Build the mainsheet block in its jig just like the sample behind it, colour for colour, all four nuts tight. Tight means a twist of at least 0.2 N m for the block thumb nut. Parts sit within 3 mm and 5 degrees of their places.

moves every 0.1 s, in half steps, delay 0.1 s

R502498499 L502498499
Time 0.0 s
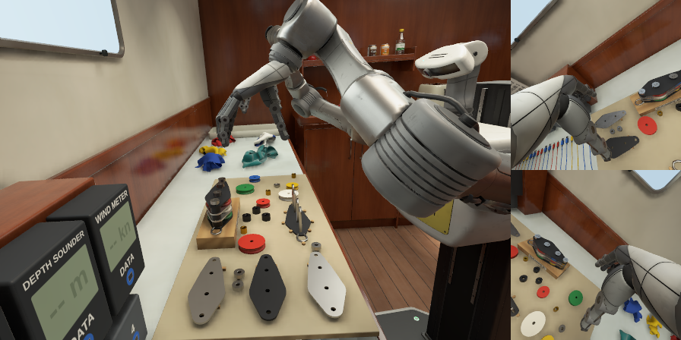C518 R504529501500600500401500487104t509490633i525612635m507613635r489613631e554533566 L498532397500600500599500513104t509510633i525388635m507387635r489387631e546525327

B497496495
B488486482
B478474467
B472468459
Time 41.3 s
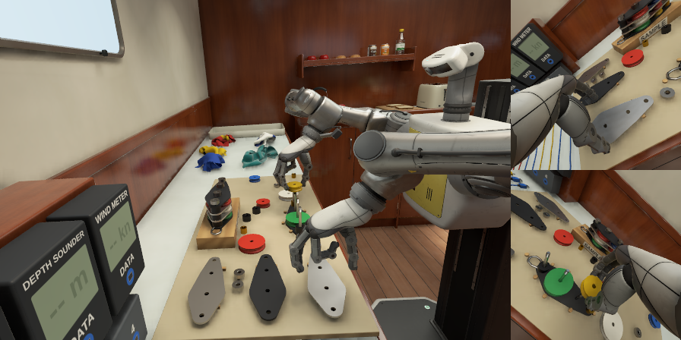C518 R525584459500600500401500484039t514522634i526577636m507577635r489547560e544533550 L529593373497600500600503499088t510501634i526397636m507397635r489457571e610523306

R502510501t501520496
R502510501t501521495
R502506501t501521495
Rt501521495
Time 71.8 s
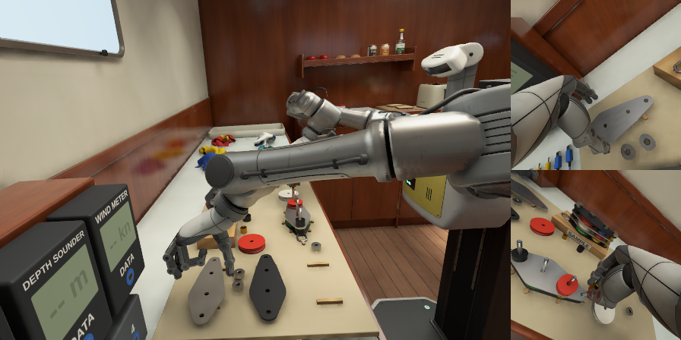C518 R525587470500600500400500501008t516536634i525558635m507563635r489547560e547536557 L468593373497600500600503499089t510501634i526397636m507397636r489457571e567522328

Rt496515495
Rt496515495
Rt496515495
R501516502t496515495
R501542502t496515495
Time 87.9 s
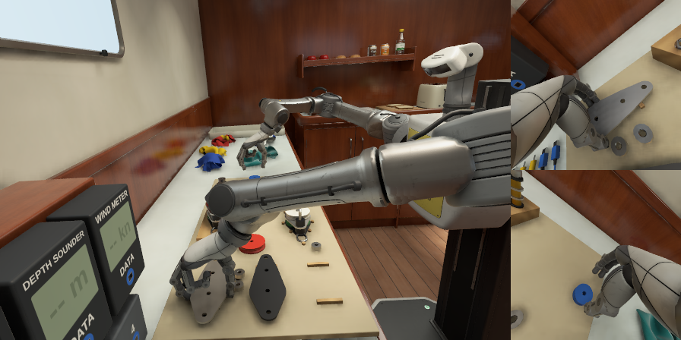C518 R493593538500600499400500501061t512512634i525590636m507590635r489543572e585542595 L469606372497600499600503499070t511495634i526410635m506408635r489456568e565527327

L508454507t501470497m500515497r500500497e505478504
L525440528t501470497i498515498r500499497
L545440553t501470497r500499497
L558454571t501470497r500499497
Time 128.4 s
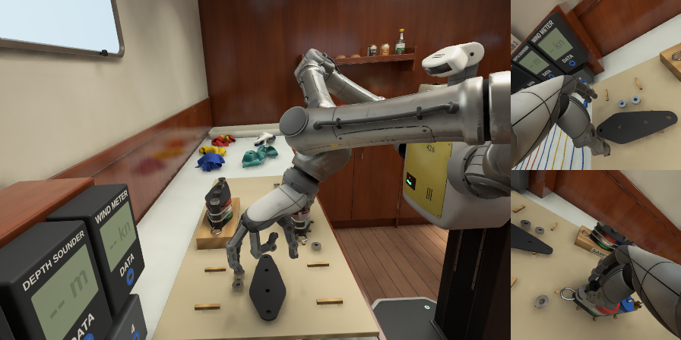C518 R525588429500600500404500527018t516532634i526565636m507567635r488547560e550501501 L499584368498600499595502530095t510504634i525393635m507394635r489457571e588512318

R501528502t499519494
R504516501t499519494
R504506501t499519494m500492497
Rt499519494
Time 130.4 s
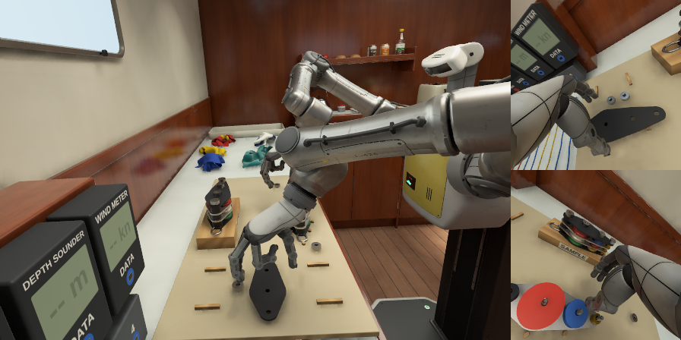C518 R514584464500600499401500517041t514522634i525579636m507579635r489544570e554501537 L499593373498600500595502530095t510504634i525393635m507394635r489457571e583513321

R493518608500490500500e538528603
R497518608500490500500e547528602
R504518607500490500500e556528598
R508516607500490500500
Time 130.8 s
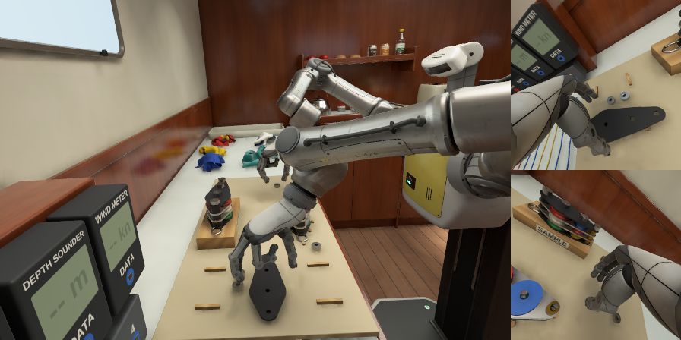C518 R512588487499600500400499509041t514522634i525579636m507579635r489543571e563506560 L499593373498600500595502530095t510504634i525393635m507394635r489457571e583513321

R512516608500492500500
R514516606501492498500
R513514589501494498500
R509510567500496500500
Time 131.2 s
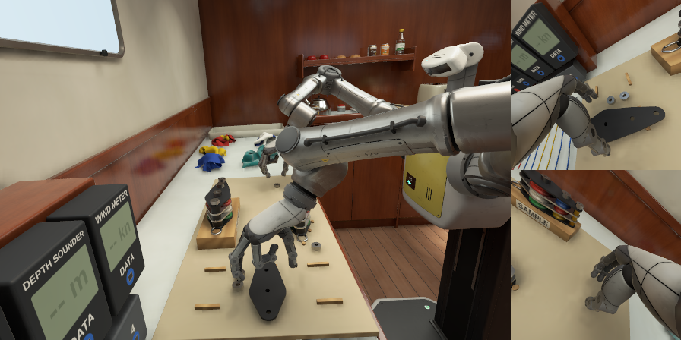C518 R514592510500600500400500502041t514522634i525579636m507579635r489543571e579513580 L500593373498600499595502530095t510504634i525393635m507394635r489457571e583513321

R505506541
hold
hold
hold
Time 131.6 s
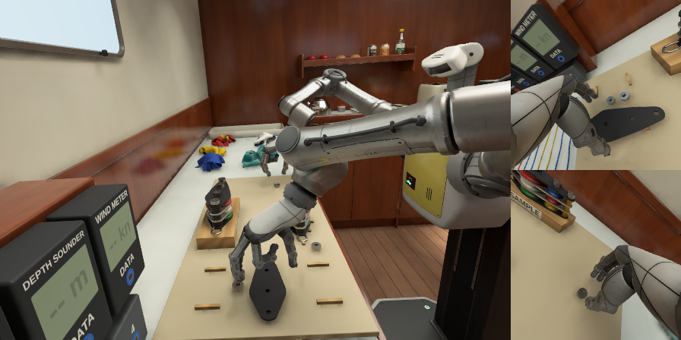C518 R515593517500600499400500501041t514522634i525579636m507579635r489543571e586517587 L500593373498600499595502530095t510504634i525393635m507394635r489457571e583513321

hold
hold
R502496499 L502498499
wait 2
L502498499
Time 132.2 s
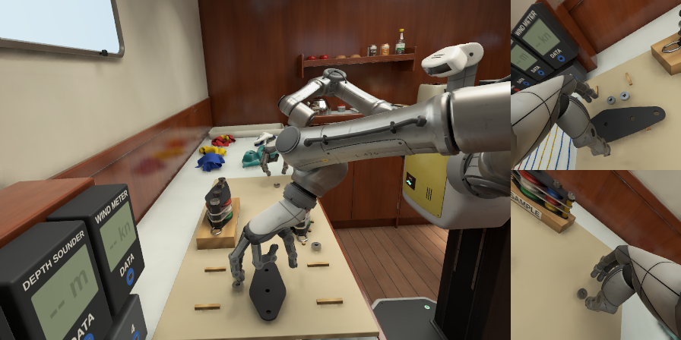C518 R515593517500600500400500501041t514522634i525579636m507579635r489543571e586516587 L500593373498600499595502530095t510504634i525393635m507394635r489457571e583513321

hold
L502502501t500498500i500502500m500502500
L502516501t501495500i500505500m500505500
L502532501m500505500
L502544501t501495500i500504500m500505500
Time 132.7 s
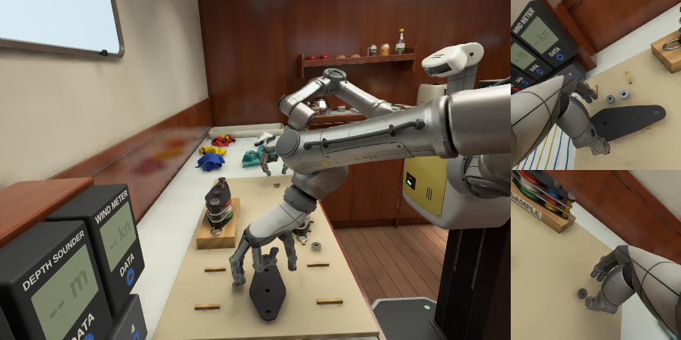C518 R515593517500600500400500501041t514522634i525579636m507579635r489543571e586516587 L500595372498600499595502530088t510501634i525397636m507397635r489457571e582514321

L502546501499500502500t501495500i500504500m500505500
L502538499t501495500i500505500m500505500
L502524501t501495500i500505500m500505500e485502508
L502512501t501495500i500505500m500505500
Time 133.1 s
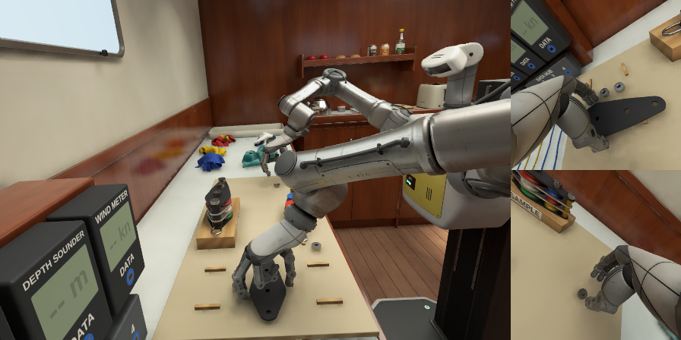C518 R515593517500600500400500501041t514522634i525579636m507579635r489543571e586516587 L500605372497600499595503530076t511495634i525402635m507403635r489457571e579517321

Lt501495500i500505500m500501500
Lt500500501i500505500
Lt500499500i501500500
Lt501487500i500505500m500507500r500500498
Lt502475498i499510500m500512499r500500497
Lt502468496i498514499m500515498r500500497
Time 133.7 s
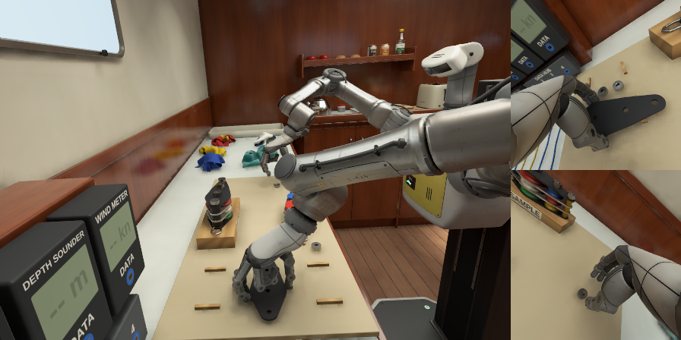C518 R515593517500600500400500501041t514522634i525579636m507579635r489543571e586516587 L499605372497600499595503530072t511493634i526407635m507404635r489457571e578516322

Lt502469496r500500497
Lt502469496i499515499m500516498r500500497
L502494501t502469496r500500497
L503476503t502469496r500500497
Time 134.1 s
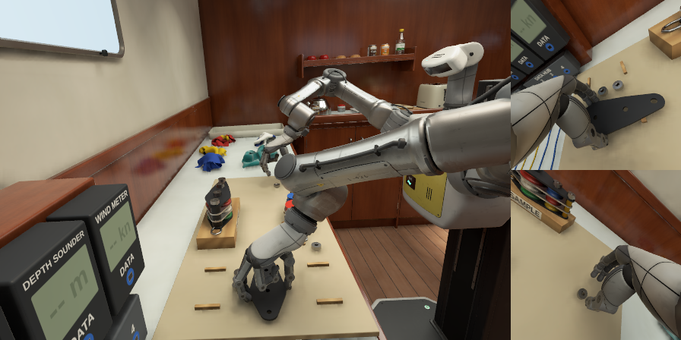C518 R515593517500600500400500501041t514522634i525579636m507579635r489543571e586516587 L500605372497600499595503530069t512491634i526408635m507405635r489456567e578516322

L508456515t502469496r500499497
L520448546t502469496r500499497
L528452575t502469496i498514499r500499497
L533458591500498500500t502469496r500499498e467464547
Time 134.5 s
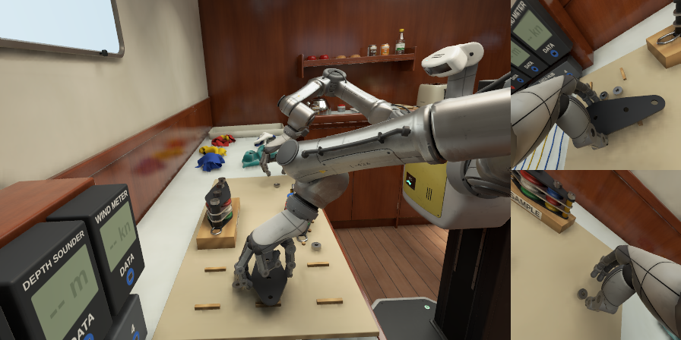C518 R515593516500600500400500501041t514522634i525579636m507579635r489543571e586516587 L501598377497600499595503530069t512491634i527408635m507405635r489456563e579514323

L534464596t502469496r500499498e460462557
L536466596t502469496r500498499e458464563
L536466596t502469496e461464568
Re497496495 L537466594t502469496
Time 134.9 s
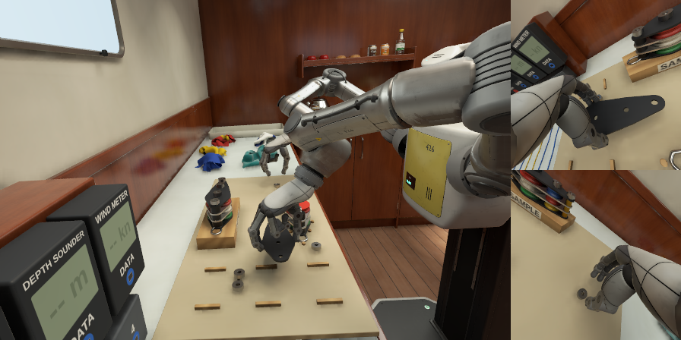C518 R515593517500600500400500501041t514522634i525579636m507579635r489543571e586516587 L508591397497600499595504531069t512491634i526408635m507405635r489454561e572506334

L537466594t502469496
L537466594t502469496
L537466594t502469496
L535468594501498498500t502469496
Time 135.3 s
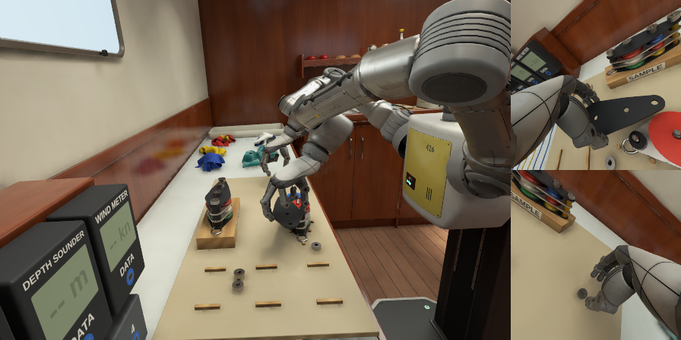C518 R515593517500600500400500501041t514522634i525579636m507579635r489543571e586516586 L516584417497600499595504531069t512491634i526408635m507405635r489453560e565498350

L535470594t502469496e480470590
L535482592t502469496e481474592
L532498581t502469496
L521520550t502469496
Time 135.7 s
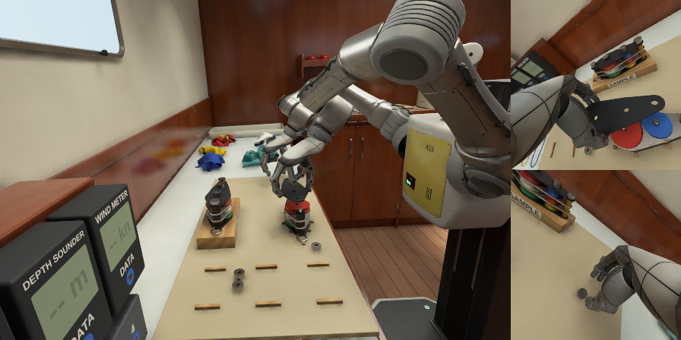C518 R515593517500600500400500501041t514522634i525579636m507579635r489543571e586516586 L523578438497600499595503532069t512491634i526408635m507405635r489453560e560491368

L509534519t502469496
L504526501t503469496
Lt503469496
Lt503469496i498515499
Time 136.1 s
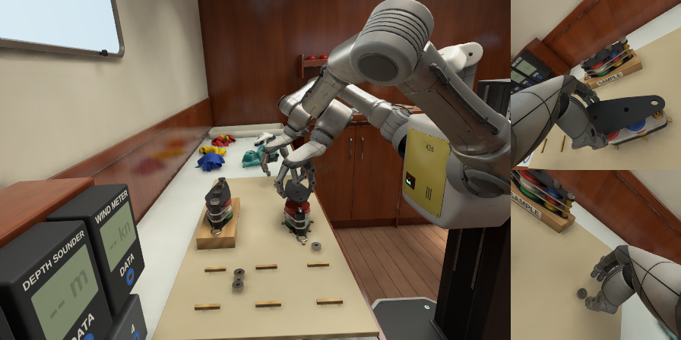C518 R515593517500600500400500501041t514522634i525579636m507579635r489543571e586515586 L525584445498600499595503532069t512491634i526408635m507405635r489453560e556493377

Lt503469496
L501498498t503469496
L499504496504502501500t503469496
L501508496506504502500t503469496
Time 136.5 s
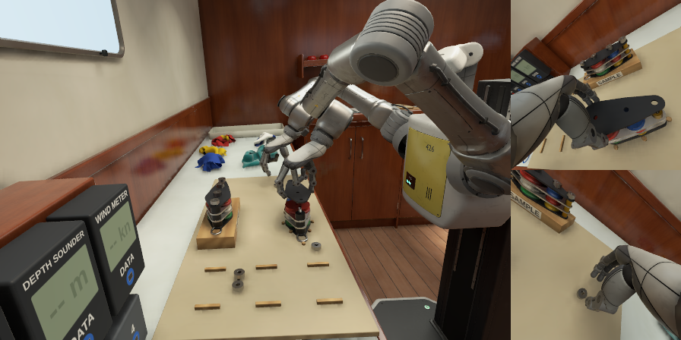C518 R515593517500600499400500501041t514522634i525579636m507579635r489543571e586515586 L525584445497600499595503532069t512491634i526408635m507405635r489453560e556493377

L502508494508506502500t503469496
L503508497508504502500t503469496
L503510497504502501500t503469496
L501510498t503469496
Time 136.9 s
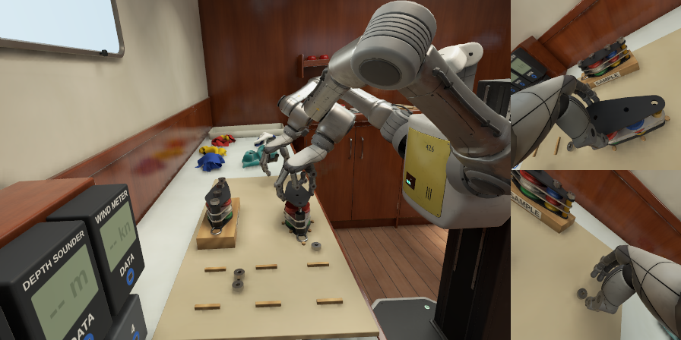C518 R515593517500600499400500501041t514522634i525579636m507579635r489543571e586515586 L525586445496600504596502529069t512491634i526408635m507405635r489453560e556494374

L502510499t503469496
L502510499t503469496i497515499
L502510499t503469496
L502508499t503469496
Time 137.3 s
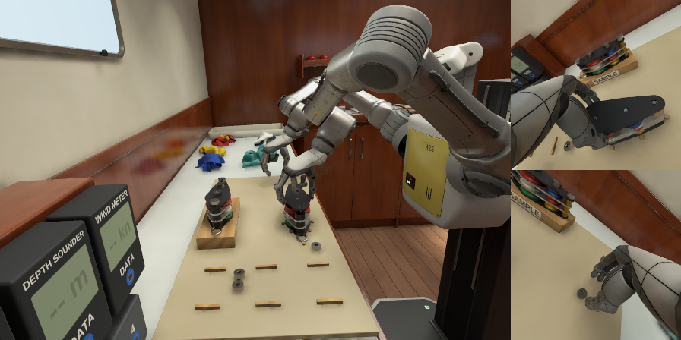C518 R515593517500600499400500501041t514522634i525579636m507579635r489543571e586515586 L525588445496600504596502528069t512491634i526408635m507405635r489453560e555496374

L502508499t503469496
L502510499t503469496
L503508497t503469496
Lt503469496
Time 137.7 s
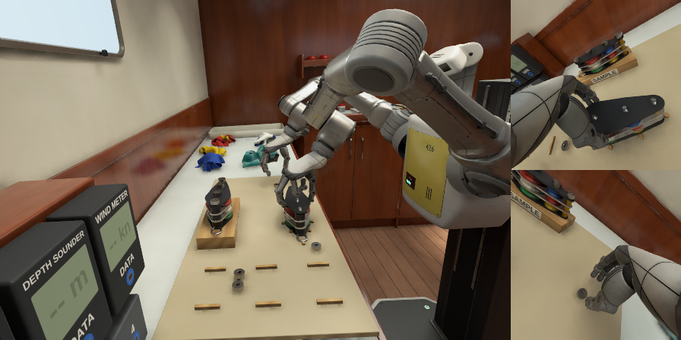C518 R515593517500600499400500501041t514522634i525579636m507579635r489543571e586515586 L525591445496600504596502528069t512492634i525408635m507405635r489453560e553497375

Lt503469496
Lt502469496
Lt502469496
Lt502469496
Lt502469496
L501498498t502469496
L501498496t502469496
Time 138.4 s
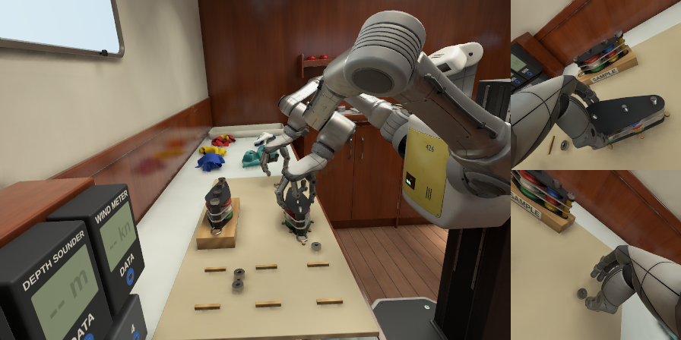C518 R515593517500600499400500501041t514522634i525579636m507579635r489543571e586515586 L525591445496600504596502528069t512492634i525408635m507405635r489453560e553497375

Lt502469496
Lt502469496
Lt502469496
R502502499t500503500i500496500m500498500 Lt501478498i499510500m501511499
R502516499t501506500i500493500m500495500 Lt500494500i500503500m500503500
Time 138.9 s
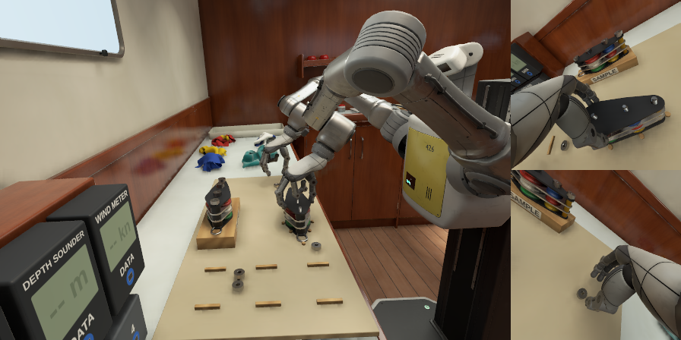C518 R515593517500600499400500501041t514522634i525579636m507579635r489543571e586515586 L525591444496600504596502528069t512492634i525408635m507405635r489453560e553497375

R502532499m500495500 L501494498t500501500i500499500m500499500
R501544498t501505500i500493500m500495500 L501482498
R501546496t501504500i500493500m500495500 L500468494i500499500m500499500e517486486
R503536497t501504500i500493500m500495500 L491454474500502500500t500501500i500499500m500499500e526482462
